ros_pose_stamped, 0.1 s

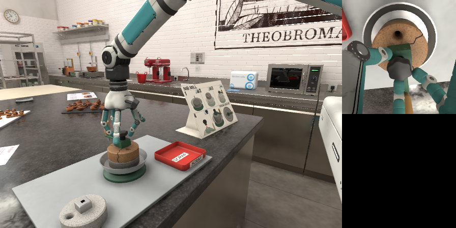R 718 -3 164, 0 0 -100, 94 33 0, 42, tips 0 -30 146, 113 -37 129, 17 23 146, -17 23 146, -112 -36 130. Camera 229 457 411, 51 -82 -27, -85 -53 -1
pose: {position: {x: 0.7180, y: -0.0033, z: 0.1644}, orientation: {x: 0.579, y: 0.815, z: -0.002, w: 0.001}}
gripper: {position: 0.0419}
thumb: {thumb_x: 0.0000, thumb_y: -0.0295, thumb_z: 0.1463}
index: {index_x: 0.1129, index_y: -0.0368, index_z: 0.1290}
middle: {middle_x: 0.0171, middle_y: 0.0230, middle_z: 0.1462}
ring: {ring_x: -0.0169, ring_y: 0.0232, ring_z: 0.1464}
little: {little_x: -0.1115, little_y: -0.0364, little_z: 0.1304}

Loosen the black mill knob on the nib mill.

pose: {position: {x: 0.7182, y: -0.0032, z: 0.1643}, orientation: {x: 0.579, y: 0.816, z: -0.002, w: 0.001}}
gripper: {position: 0.0335}
thumb: {thumb_x: 0.0000, thumb_y: -0.0261, thumb_z: 0.1463}
index: {index_x: 0.1127, index_y: -0.0369, index_z: 0.1290}
middle: {middle_x: 0.0146, middle_y: 0.0206, middle_z: 0.1462}
ring: {ring_x: -0.0140, ring_y: 0.0192, ring_z: 0.1464}
little: {little_x: -0.1130, little_y: -0.0366, little_z: 0.1289}
